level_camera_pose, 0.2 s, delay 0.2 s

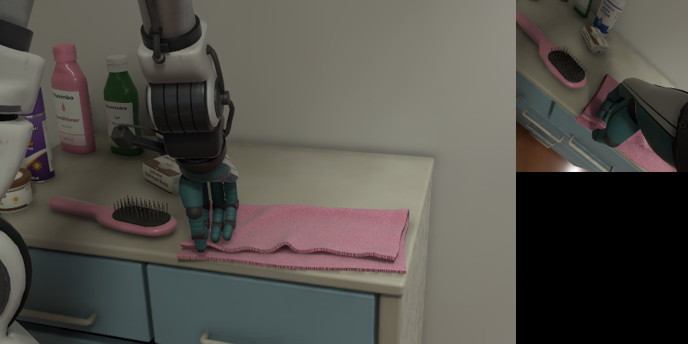R -88 440 841, -2 99 -11, 17 12 98, 21, tips 15 29 124, 21 65 125, 4 64 125, -13 64 122. Camera 1305, -1 38 92, 100 4 0
R478610460498599489517512598021t500500500i500500500m500500500r500500500

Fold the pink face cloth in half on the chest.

R481601460497599488517512598020t500501500m500499500r501500499
